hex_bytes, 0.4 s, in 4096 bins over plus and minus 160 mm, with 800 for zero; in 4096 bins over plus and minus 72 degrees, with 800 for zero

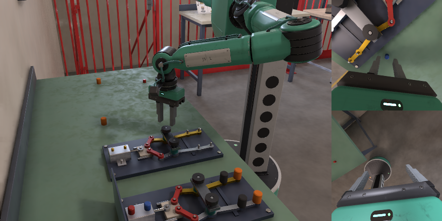R -87 253 1712, 1 100 0, 3 0 100, 110. L 1 492 863, 0 100 0, -84 0 55, 37. Base. Camera 1397, 0 47 88, 100 0 0

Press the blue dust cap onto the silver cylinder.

8008008008008008000007FF80F891800800800AA2800800800
